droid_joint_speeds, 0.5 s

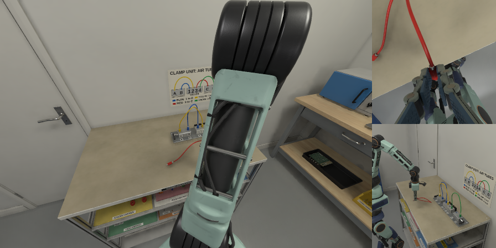R joints 67 15 8 120 8 51 -26, 255 -298 1023, 8 15 -98, -62 -77 -17, 12. Torso joints 405. Base. Head -40 39. Camera -14 80 1553, 60 -50 -63, -64 -77 0

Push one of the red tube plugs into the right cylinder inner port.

[0.44, 0.06, 0.13, -0.18, 0.16, 0.00, -1.04, 1.00, 0.001, 0.000, 0.000, 0.000, 0.00, 0.00]
